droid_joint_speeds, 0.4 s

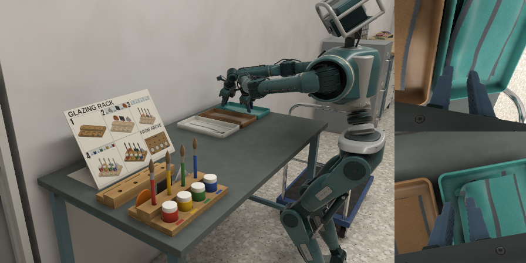R joints 80 1 -86 27 59 -70 -149, 708 -158 57, 36 -24 -90, -5 -97 24, 18. L joints 76 -3 -85 54 90 -62 -129, 533 -146 55, 2 -47 -88, -4 -88 47, 21. Torso joints 365. Base. Camera -254 1583 614, 52 -78 -35, -83 -55 -1

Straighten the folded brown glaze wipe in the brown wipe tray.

[0.11, 0.35, 0.05, 0.56, 0.26, -0.12, 0.15, 0.76, 0.19, 0.11, -0.06, 0.38, -0.13, -0.09, 0.41, 0.76, 0.003, 0.000, 0.000, 0.000]
